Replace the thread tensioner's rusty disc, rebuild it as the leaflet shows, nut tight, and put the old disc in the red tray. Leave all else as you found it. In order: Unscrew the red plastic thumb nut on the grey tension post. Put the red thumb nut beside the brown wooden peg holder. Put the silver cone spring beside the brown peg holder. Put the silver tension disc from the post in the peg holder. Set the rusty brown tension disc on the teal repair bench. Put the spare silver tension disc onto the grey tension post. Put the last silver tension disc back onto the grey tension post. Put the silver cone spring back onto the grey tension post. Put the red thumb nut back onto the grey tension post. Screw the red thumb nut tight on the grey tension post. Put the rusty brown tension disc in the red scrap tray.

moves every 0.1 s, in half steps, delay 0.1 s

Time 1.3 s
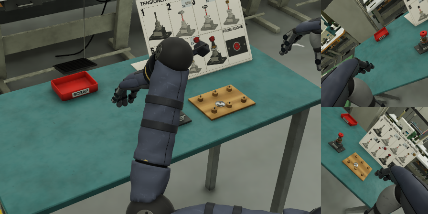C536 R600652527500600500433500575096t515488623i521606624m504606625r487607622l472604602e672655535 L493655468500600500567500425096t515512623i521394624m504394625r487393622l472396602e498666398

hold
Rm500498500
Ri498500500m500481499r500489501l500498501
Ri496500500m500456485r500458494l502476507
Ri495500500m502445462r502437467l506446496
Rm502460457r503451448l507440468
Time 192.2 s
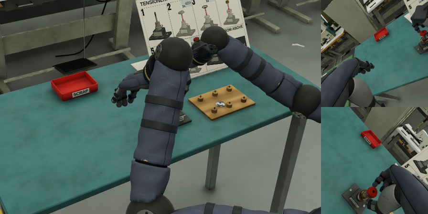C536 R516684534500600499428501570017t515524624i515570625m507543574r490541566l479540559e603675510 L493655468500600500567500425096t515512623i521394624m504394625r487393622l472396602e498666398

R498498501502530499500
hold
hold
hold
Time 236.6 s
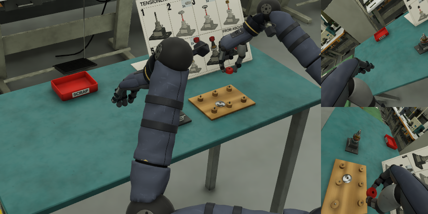C536 R561688574500600498400500492011t516528624i515563626m507545563r490544556l478542550e633674530 L493655468500600500567500425096t515512623i521394624m504394625r487393622l472396602e498666398

R510548510r500499500
R503540503t502525491i504476490
R500528500t502526491i505475490
R502518499
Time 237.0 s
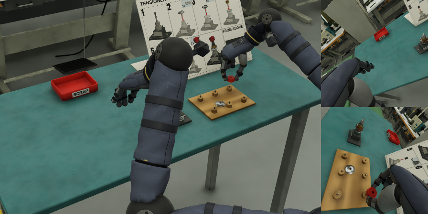C536 R563698576500600498400500492011t516529624i519563626m507545563r490543556l478542550e636679529 L493655468500600500567500425096t515512623i521394624m504394625r487393622l472396602e498666398

Rt504526490i496474488
Rt511520493i489478490
Rt516513496i489482492
Rt517516495i498482493
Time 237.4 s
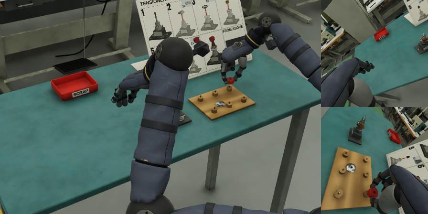C536 R563699576500600498400500492010t510528624i515562625m507545563r490543556l478542550e637681529 L493655468500600500567500425096t515512623i521394624m504394625r487393622l472396602e498666398

Rt508521494i502485495
R499502498500500503500t499520494
R499502498499500506500
R503504500499500508500t495518494i503481493
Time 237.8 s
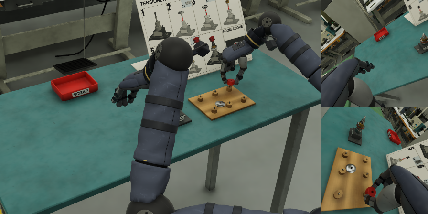C536 R563700576499600498400499492010t523529624i515563626m507545563r490543556l478542550e637681529 L493655468500600500567500425096t515512623i521394624m504394625r487393622l472396602e498666398

R503504500499500508500t496519494i504480493
R503504500501500507500i504479492
R502504499499500506500t498520494i504478492
R499502498498500504500t499521493i503477491
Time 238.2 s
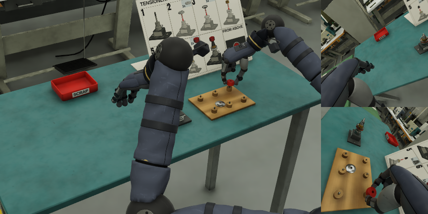C536 R563701576493600498401493492010t519529624i516564626m507545563r490543556l478542550e639684529 L493655468500600500567500425096t515512623i521394624m504394625r487393622l472396602e498666398

R499502498t499523492i503477491
Ri504476491
R502502499t499524491i504475490
R502504499t500525491
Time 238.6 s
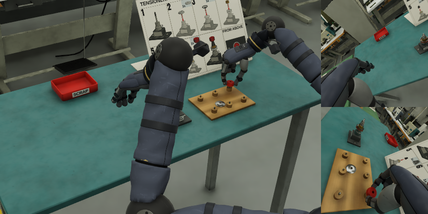C536 R563701576492600497401492492010t517529624i517563626m507545563r490543556l478542550e639685529 L493655468500600500567500425096t515512623i521394624m504394625r487393622l472396602e498666398

Ri505474489
R500504500t501526491i505473489
R499504498t501527490i505473488
R499504498i503472488
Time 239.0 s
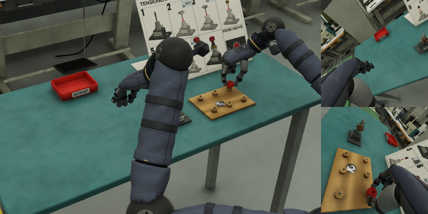C536 R563702576492600497401492492010t515529624i518563626m507545563r490543556l478542550e640686529 L493655468500600500567500425096t515512623i521394624m504394625r487393622l472396602e498666398

R500502500t505524492i502475490
R500504500t505517495i502482494m500500499r500501499
hold
R500504497i497482493
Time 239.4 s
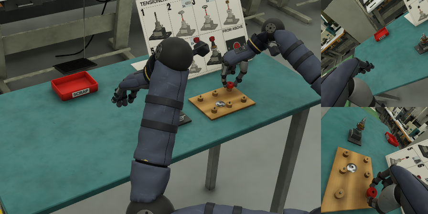C536 R563703576492600497401491492010t514529624i520563626m507545562r490543555l478542550e640686529 L493655468500600500567500425096t515512623i521394624m504394625r487393622l472396602e498666398

Rt505518495
R500500500t505521493i502480492m500500501r500499500
Rt505524492i504477491
hold
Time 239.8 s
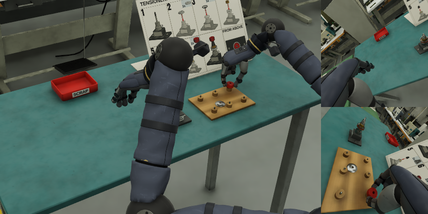C536 R563703575492600497401492492011t517528624i515563625m507545562r490543555l478542550e640686529 L493655468500600500567500425096t515512623i521394624m504394625r487393622l472396602e498666398

hold
Rt503524492
hold
Rt503521493i502478492
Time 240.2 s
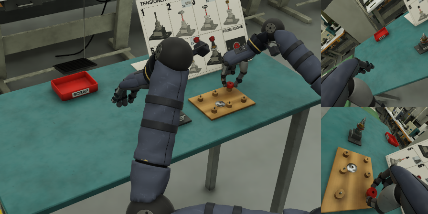C536 R563703576492600497401492492011t516529624i518563626m507545563r490543555l478542550e640686529 L493655468500600500567500425096t515512623i521394624m504394625r487393622l472396602e498666398

Rt501510497i500490497
Rt501500500i499500500
Rt501498500i499502500
Rt501497500i501503500
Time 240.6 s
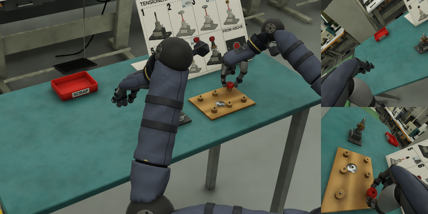C536 R563703575492600497401492492013t516527624i517564626m507545563r490543555l478542550e640686529 L493655468500600500567500425096t515512623i521394624m504394625r487393622l472396602e498666398

Rt501496500i501503500
Rt500494500i500507500m500499504r500499502l501498502
Rt499496500i498506500m500498507r500498506l500499502
Rm500498507r500499504l500499504
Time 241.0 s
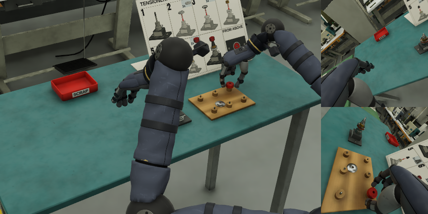C536 R563703575492600497401492492020t516522624i518570626m507544565r490542557l478541551e640686528 L493655468500600500567500425096t515512623i521394624m504394625r487393622l472396602e498666398

Rt499500500i498501499m499500506r500499507l500499503
Rm499501504l501498506
Rm500501503r500499505
Rl501499504
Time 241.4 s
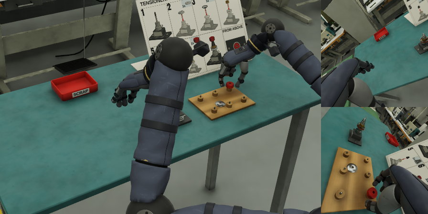C536 R563703575492600497401492492022t515521624i516572625m506543573r490540564l479539557e640686528 L493655468500600500567500425096t515512623i521394624m504394625r487393622l472396602e498666398

hold
Rm500500501l500500501
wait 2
R502494499
R502488499
R501476502
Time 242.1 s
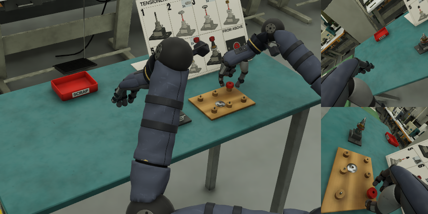C536 R563702575492600497401492492022t515521624i516572625m506544574r490540566l479539560e640686529 L493655468500600500567500425096t515512623i521394624m504394625r487393622l472396602e498666398

R501466502
R499454498500506500500
R495444494502512499500
R488440489500516497500
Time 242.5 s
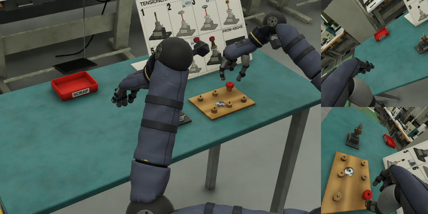C536 R563695575492600497401491494022t515521624i516572625m506544574r490540566l479539560e639683529 L493655468500600500567500425096t515512623i521394624m504394625r487393622l472396602e498666398

R478438482500518497500
R462448466500522497500
R450462453500524497500
R439476446499524496500
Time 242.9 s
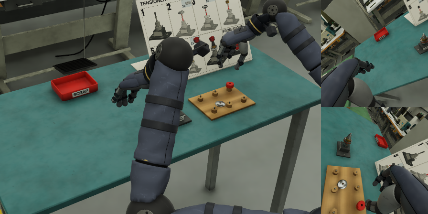C536 R558682571493600499401493508022t515521624i516572625m506544574r490540566l479539560e636678530 L493655468500600500567500425096t515512623i521394624m504394625r487393622l472396602e498666398

R432484444499526496500
R430488441500526497500
R431488440500526497500
R433488439500526497500
